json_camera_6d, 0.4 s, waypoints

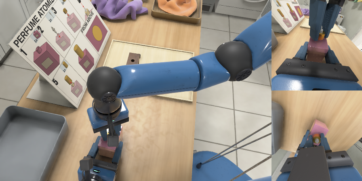R -73 121 671, -4 60 80, 92 -29 26, 27. L -79 162 698, 23 -61 76, 97 22 -11, 56. Base. Camera 703, 5 -60 -80
{"right": {"position": [-0.073, 0.121, 0.671], "rotation": [-0.389, -0.744, 0.544, 0.921, -0.291, 0.260], "gripper": 0.027}, "left": {"position": [-0.079, 0.162, 0.698], "rotation": [0.102, -0.765, -0.636, 0.969, 0.221, -0.111], "gripper": 0.056}, "base": [0.000, 0.000, 0.000]}

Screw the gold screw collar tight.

{"right": {"position": [-0.073, 0.121, 0.671], "rotation": [-0.185, -0.789, 0.586, 0.982, -0.130, 0.135], "gripper": 0.023}, "left": {"position": [-0.079, 0.161, 0.698], "rotation": [0.102, -0.768, -0.632, 0.971, 0.215, -0.103], "gripper": 0.050}, "base": [0.000, 0.000, 0.000]}
